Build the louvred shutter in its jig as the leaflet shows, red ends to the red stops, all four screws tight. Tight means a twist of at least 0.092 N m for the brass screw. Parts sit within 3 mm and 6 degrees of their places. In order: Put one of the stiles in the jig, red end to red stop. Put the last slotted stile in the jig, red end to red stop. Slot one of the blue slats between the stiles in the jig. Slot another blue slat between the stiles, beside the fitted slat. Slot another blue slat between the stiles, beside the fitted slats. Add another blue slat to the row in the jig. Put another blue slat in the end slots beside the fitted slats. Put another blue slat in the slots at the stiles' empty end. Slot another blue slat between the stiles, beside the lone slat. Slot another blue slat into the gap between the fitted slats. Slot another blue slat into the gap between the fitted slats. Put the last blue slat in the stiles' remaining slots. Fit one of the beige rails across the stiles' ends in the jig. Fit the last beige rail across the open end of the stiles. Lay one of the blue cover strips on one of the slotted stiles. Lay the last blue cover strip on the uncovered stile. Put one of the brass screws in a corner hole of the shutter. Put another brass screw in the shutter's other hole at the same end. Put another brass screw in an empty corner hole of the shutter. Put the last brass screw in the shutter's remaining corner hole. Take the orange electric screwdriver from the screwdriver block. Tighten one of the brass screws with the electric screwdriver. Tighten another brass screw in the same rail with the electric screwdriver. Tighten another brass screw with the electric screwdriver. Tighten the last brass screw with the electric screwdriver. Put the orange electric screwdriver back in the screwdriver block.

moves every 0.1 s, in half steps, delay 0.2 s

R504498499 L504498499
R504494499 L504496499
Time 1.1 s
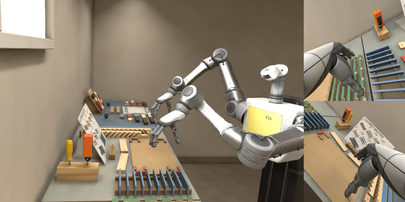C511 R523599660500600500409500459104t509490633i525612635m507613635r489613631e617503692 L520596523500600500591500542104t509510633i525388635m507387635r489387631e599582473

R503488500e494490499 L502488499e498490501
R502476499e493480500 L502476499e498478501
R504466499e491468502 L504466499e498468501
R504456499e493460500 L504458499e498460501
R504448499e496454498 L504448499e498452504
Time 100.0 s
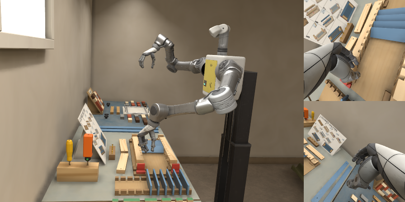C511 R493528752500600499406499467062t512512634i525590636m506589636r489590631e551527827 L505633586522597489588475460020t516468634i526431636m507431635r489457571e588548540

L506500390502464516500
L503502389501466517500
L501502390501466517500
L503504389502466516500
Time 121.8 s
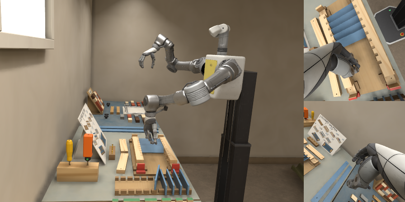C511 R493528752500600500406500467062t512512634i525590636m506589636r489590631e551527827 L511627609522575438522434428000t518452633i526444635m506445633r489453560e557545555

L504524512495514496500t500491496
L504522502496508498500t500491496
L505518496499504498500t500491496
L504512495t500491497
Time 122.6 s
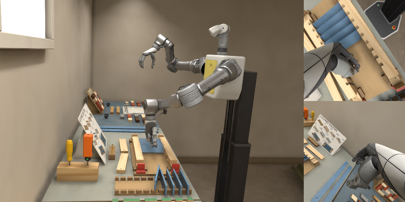C511 R493528752500600499406499467062t512512634i525590636m506589636r489590631e551527828 L512634613516570431509429430000t518452633i526444635m506445633r489453560e550550563

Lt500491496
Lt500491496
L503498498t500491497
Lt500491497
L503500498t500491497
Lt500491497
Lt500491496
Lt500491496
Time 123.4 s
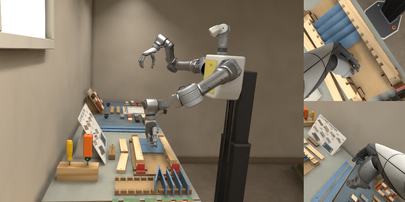C511 R493528752500600499406499467062t512512634i525590636m506589636r489590631e551527828 L512634613516571431509429430000t518452633i526444635m506445633r489453560e551550563

L502498496501498502500t500493497i498506498m500501499r500500501
L500496490502496503500t499502500i499499500m500495501r500502505
L500494480505492504500t498512501i500490501m500489502r500501506
L503492468508486504500t498514501i501488501m500488502r500503508
L503490455510478507500t498511501i500491500r500502507
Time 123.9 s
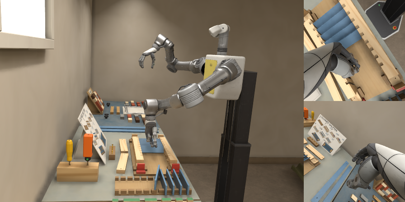C511 R493528752500600499406499467062t512512634i525590636m506589636r489590631e551527828 L512634612516572432511430429000t518454633i526442636m506442634r489455563e552550561

L502486443513472510500
L501482436516470511500
L503484432519468511500e561470448
L503484432517466512500
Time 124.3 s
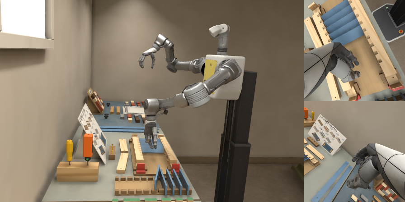C511 R493528752500600499406499467062t512512634i525590636m506589636r489590631e551527828 L512632605522577439524436427019t516467634i526432636m506432635r489457571e559547555

L503486432517466512500
L504486434517468515500
L507488431517468515500
L510490431514466515500
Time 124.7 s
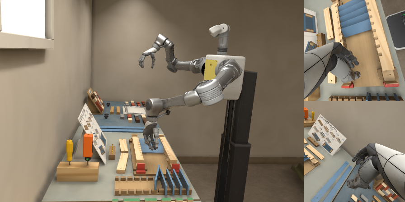C511 R493528752500600499406499467062t512512634i525590636m506589636r489590631e551527828 L512629590528586458548449429020t516467634i525432636m506431635r489457571e575540542

L512492430514466515500
L510494431515466516500
L509496430515468516500
L509498430512468516500
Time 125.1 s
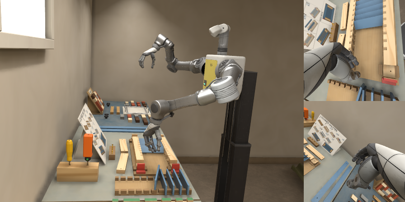C511 R493528752500600499406499467062t512512634i525590636m506589636r489590631e551527828 L514628579527592471566461436020t516467634i525432636m506431635r489457571e586536537

L507500431511468517500
L509504433509466518500
L509508433509466521500
L507508434507468520500
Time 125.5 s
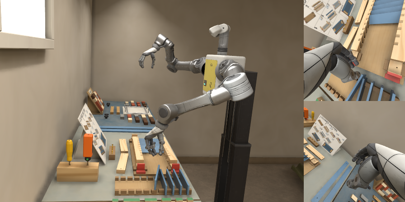C511 R493528752500600499406499467062t512512634i525590636m506589636r489590631e551527827 L515628563520597487585476453020t516467634i525432636m506431635r489457571e601531533

L507510434507468520500
L505512441505470519500
L505518448503474518500
L505522461503480513500
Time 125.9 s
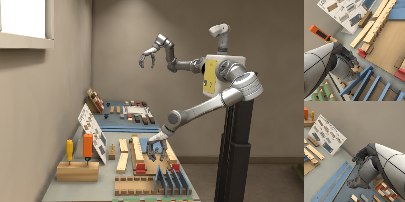C511 R493528752500600499406499467062t512512634i525590636m506589636r489590631e551527827 L515629552510599496595489471020t516467634i525432636m506431635r489457571e608531532

L505524471503486510500
L505522484502490506500
L504518492
L503512500
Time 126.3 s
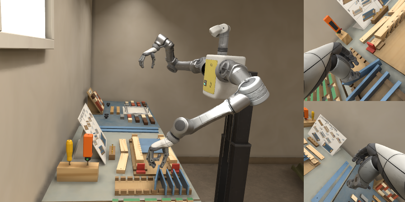C511 R493528752500600499406499467062t512512634i525590636m506589636r489590631e551527827 L515634543501600500599499485020t516467634i525432636m506431635r489457571e614536533

hold
hold
hold
hold
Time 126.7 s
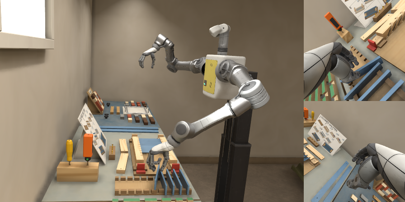C511 R493528752500600500406499467062t512512634i525590636m506589636r489590631e551527827 L516637542500600500599500487020t516467634i525432636m506431635r489457571e615539533

hold
L502498503
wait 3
L501500502
L500504500
L501510502
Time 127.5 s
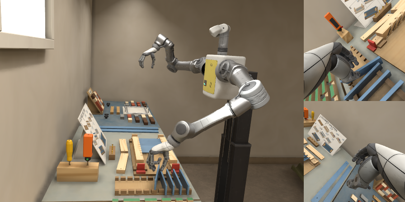C511 R493528752500600500406499467062t512512634i525590636m506589636r489590631e551527827 L516637542500600500599500487020t516467634i525432636m506431635r489457571e615540533

L501516504
L501518504
L500518503
L500514503
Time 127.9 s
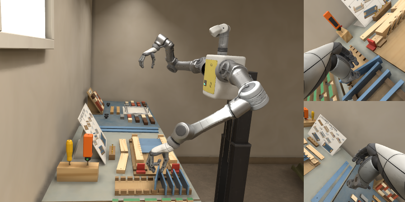C511 R493528752500600500406499467062t512512634i525590636m506589636r489590631e551527827 L515639542500600500599500487020t516467634i525432636m506431635r489457571e614541534

L500510503
L501502502498500501500
hold
hold
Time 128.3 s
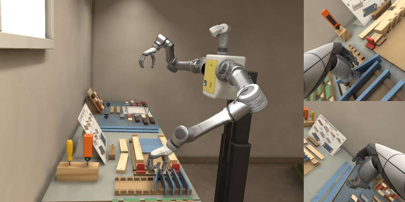C511 R493528752500600500406499467062t512512634i525590636m506589636r489590631e551527827 L515643543500600500599500487020t516467634i525432636m506431635r489457571e614545534

hold
Lt501496500i500505500m500503500
L504498502t501495500i500506500m500505500
Lt501495500i500506500m500505500
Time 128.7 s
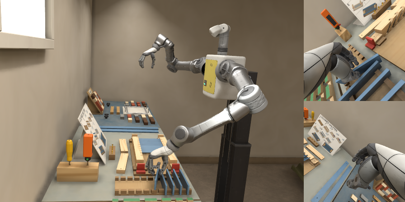C511 R493528752500600500406499467062t512512634i525590636m506589636r489590631e551527827 L515642543500600500599500487018t516466634i526433636m506432635r489457571e614545534

Lt501496500i500506500m500505500
L501496502t501496500i500506500m500505500
Lt500498500m500505500
L501490502t500501500i500501499m500505500
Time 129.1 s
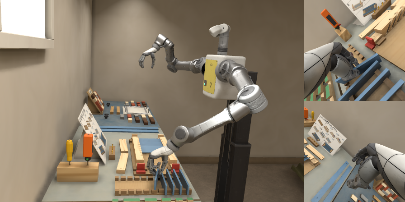C511 R493528752500600500406499467062t512512634i525590636m506589636r489590631e551527827 L515642543500600500599500487006t517462635i526440636m506439636r489457571e614545534

L501482502t501495498i499504498m500501498
L502466503t501488497i499506498m500502498r500499498
L500452507499504498500t502483495i498508498m500504497r500500497
L498446517499508496500t502485495r500500497
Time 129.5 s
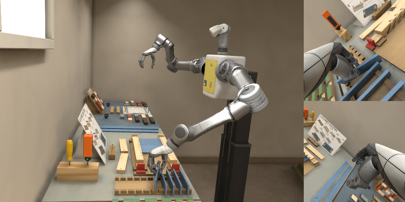C511 R493528752500600500406500467062t512512634i525590636m506589636r489590631e551527827 L515639543500600500599500487005t517462634i526441636m507440635r489457571e615542534

L496448528498514491500t501487496i498509497r500500497e468442492
L497460542496520488500t501487495m499506497r500500497e461450495
L497472555495526484500t501487495r500500497
L497484565494530482500t501487496r500499497
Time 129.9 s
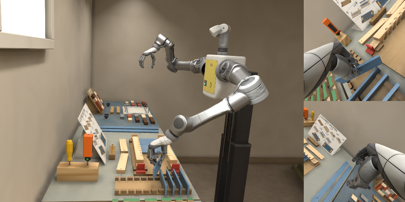C511 R493528752500600500406499467062t512512634i525590636m506589636r489590631e551527827 L515630547504600498598496480003t517460634i526442636m507440635r489456567e612534532

L497488571494532482500t501486496m500505498r500499497
L497490571493532480500t501486496r500499497
L497488571493532480500t501486496
L498490570491532482500t501486495r500499498
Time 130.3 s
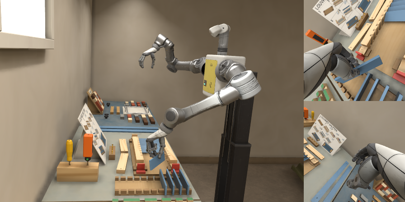C511 R493528752500600500406499467062t512512634i525590636m506589636r489590631e551527827 L514627561516598490589481459004t517461635i526442636m507440635r489455562e602530533

L498494570491532482500t501486495
L497496571489532483500t501486495r500498499
L497496571488532484500t501487496
L497498571486532485500t501487496
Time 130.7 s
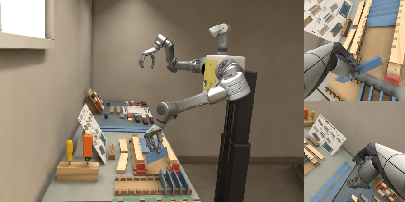C511 R493528752500600500406499467062t512512634i525590636m506589636r489590631e551527827 L513626574525595479575468442003t517460634i526442636m507440635r489454560e591533535

L497496571486532485500t501487496
L497498571485532484500t501486495
L497500568485532487500t501486495
L498502570485532487500
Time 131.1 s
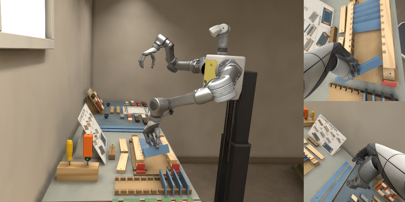C511 R493528752500600500406499467062t512512634i525590636m506589636r489590631e551527827 L513626588528589464556454431004t517461634i526442636m507440635r489453560e578537541

L500502568483532488500t501487496
L500502568483532488500t501487496e425518550
L501504567484532489500t501486496e428516553
L503504566484530489500t501486496e430516557
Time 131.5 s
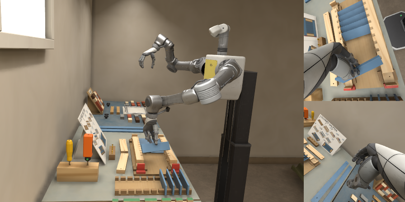C511 R493528752500600500406500467062t512512634i525590636m506589636r489590631e551527827 L512626599526582449537443427004t517461634i526442636m507440635r489453560e568541547

L502508562484528489500t501486495
L502512549487524493500
L504518535490520493500
L507522515494514495500
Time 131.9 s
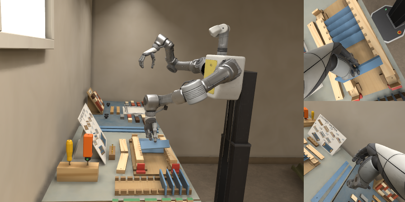C511 R493528752500600500406500467062t512512634i525590636m506589636r489590631e551527828 L511628613519573435516432428003t517460634i526442636m507440635r489453560e552545560

L507524502496508498500
L505520494
L505514494
L504506495
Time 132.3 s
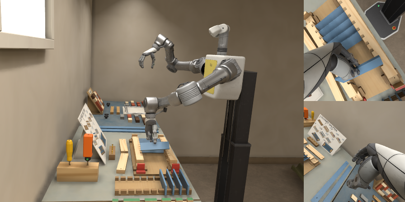C511 R493528752500600499406499467062t512512634i525590636m506589636r489590631e551527828 L512632614516570431509429430003t517460634i526442636m507440635r489453560e549548564

hold
L502500499
hold
hold
hold
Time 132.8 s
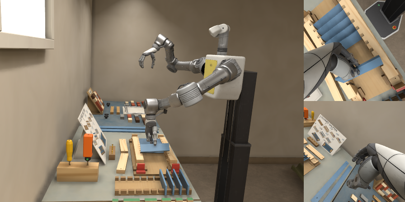C511 R493528752500600499406499467062t512512634i525590636m506589636r489590631e551527828 L512633614516570431509429430003t517460634i526442636m507440635r489453560e550549563

L503498498
L502498496
hold
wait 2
L505500496503498500500
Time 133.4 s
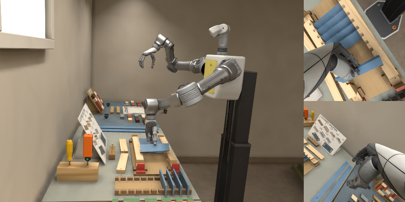C511 R493528752500600499406499467062t512512634i525590636m506589636r489590631e551527828 L512633614516570431509429430003t517460634i526442636m507440635r489453560e550549563

L505502494505494504500
L504506489506490505500
L505510486508488507500
L503512488
L503512490
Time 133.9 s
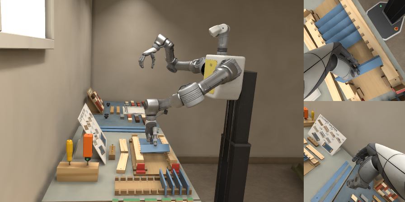C511 R493528752500600499406499467062t512512634i525590636m506589636r489590631e551527828 L512634612517573434514432428003t517460634i526442636m507440635r489453560e553549560

L501512492501502502500
L503510490501502504500
L507510490499504506500
L510508490499506506500
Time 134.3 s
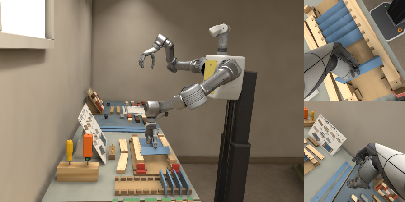C511 R493528752500600499406499467062t512512634i525590636m506589636r489590631e551527828 L512637611517575436517434427003t517460634i526442636m507440635r489453560e555551559

L510506490499506506500
L507504492501504504500
hold
hold
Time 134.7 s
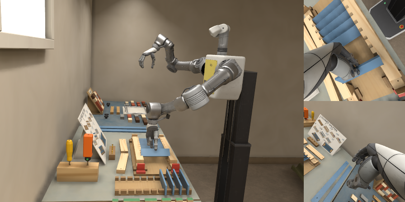C511 R493528752500600499406499467062t512512634i525590636m506589636r489590631e551527828 L513639609513575435517434427003t517460634i526442636m507440635r489453560e557551558

hold
L501502494
L501506489501500502500
L504514482504502502500
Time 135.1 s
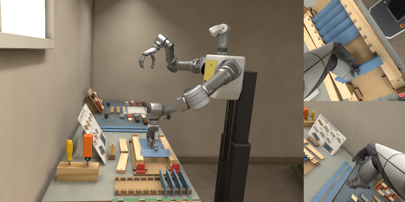C511 R493528752500600499406499467062t512512634i525590636m506589636r489590631e551527828 L513639608511575435517434427003t517460634i526442636m507440635r489453560e557551557

L504520476
L505524474
L504522476
L504518479
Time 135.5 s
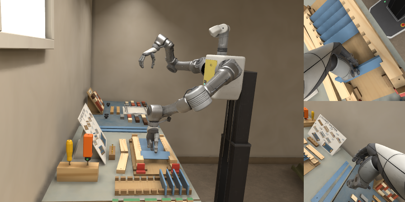C511 R493528752500600499406499467062t512512634i525590636m506589636r489590631e551527828 L513642605510576436517436425003t517461634i526442636m507440635r489453560e560552556

L503514485
L503508490
L502502496
hold
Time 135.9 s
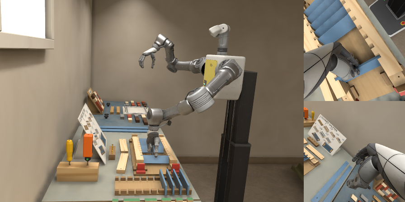C511 R493528752500600499406499467062t512512634i525590636m506589636r489590631e551527828 L514646601510576436516436425003t517461634i526442636m507440635r489453560e562553555

hold
Lt501490497i498507497m500504498
L501496502t500497499i499502499m500501499
Lt500501500i500499500m500499500
hold
L501494502i500499500m500499500
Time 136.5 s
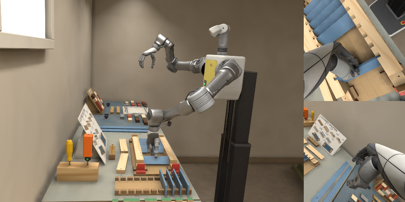C511 R493528752500600499406499467062t512512634i525590636m506589636r489590631e551527828 L514647601510576436516436425004t517461634i526442636m507440635r489453560e562553555

L502486506t500501500i500499500m500499500
L503474513500498500500t500503500i500497500m500497500
L502466519501496502500t499506500i499493500m500494500r500501503
L500460513504492502500i499490499m500494500r500503506
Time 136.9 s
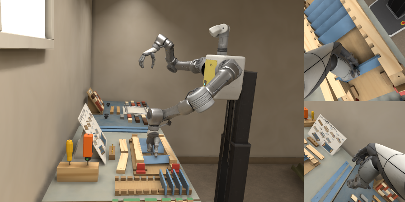C511 R493528752500600499406499467062t512512634i525590636m506589636r489590631e551527828 L514645602510577436517436425008t516463634i527439636m507438636r489453560e561552555

L498460501507486502500i499494499r500503507
L499466483510478503500t500500499r500502506
L504476466512474503500t500499500i500501500r500500505
L506484452514470505500r500500503
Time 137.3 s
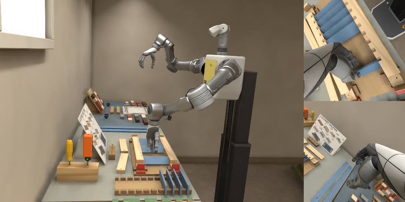C511 R493528752500600499406499467062t512512634i525590636m506589636r489590631e551527828 L513637604513579440523439425021t515468634i525431635m507431636r489456567e563548552

L509490443514466505500
L508492438515466506500
L508494438515466506500e550472467
L509494440513466507500
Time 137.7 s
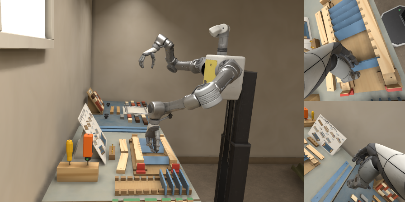C511 R493528752500600499406499467062t512512634i525590636m506589636r489590631e551527828 L514635596522584450539445426020t516467634i525431636m507431636r489456571e570545546

L508494441513466507500
L508494441513466510500
L509496440511466511500
L510498441510466513500
